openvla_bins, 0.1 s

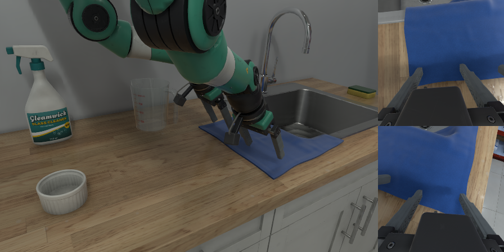R 188 53 679, 39 59 71, 70 31 -65, 80. L 101 -8 811, 40 70 59, 50 37 -78, 80. Base. Camera 1284, 1 -91 -42

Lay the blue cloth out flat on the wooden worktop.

128 129 128 128 128 128 255 128 129 128 128 128 128 255 128 128 128
